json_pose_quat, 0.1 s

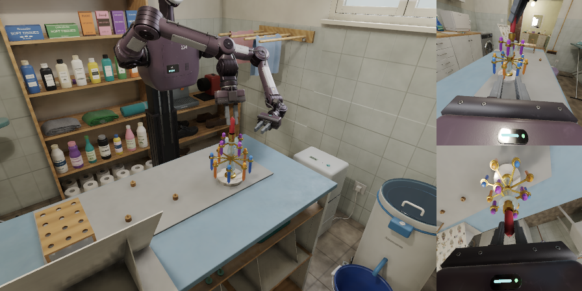R 591 -35 1099, 39 -17 -90, 40 92 0, 20. L 536 190 975, 25 -95 -16, -97 -25 0, 25. Base. Camera 1290 -660 1521, -68 54 -49, 62 79 1
{"right": {"position": [0.591, -0.035, 1.099], "rotation": [0.214, 0.199, 0.955, -0.045], "gripper": 0.020}, "left": {"position": [0.536, 0.190, 0.975], "rotation": [0.395, 0.604, -0.466, 0.512], "gripper": 0.025}, "base": [0.000, 0.000, 0.000]}

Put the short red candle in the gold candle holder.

{"right": {"position": [0.591, -0.036, 1.090], "rotation": [0.213, 0.199, 0.956, -0.044], "gripper": 0.011}, "left": {"rotation": [0.395, 0.604, -0.466, 0.511]}}
